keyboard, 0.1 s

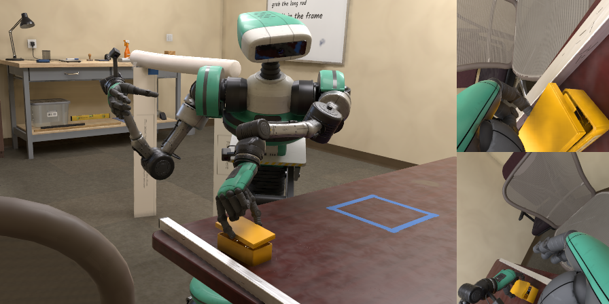R -233 167 1316, 87 12 -48, -49 12 -87, 96, tips 15 -12 123, 21 106 124, 4 106 125, -13 107 122, -28 104 102. L 46 399 986, 35 90 -27, 75 -10 65, 42, tips 15 -6 124, 15 -82 125, 7 -45 63, -10 -42 56, -22 -42 51. Camera 464, 1 23 97, 100 -3 0

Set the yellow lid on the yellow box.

L> f1 s1 x15 thumb -1 0 0
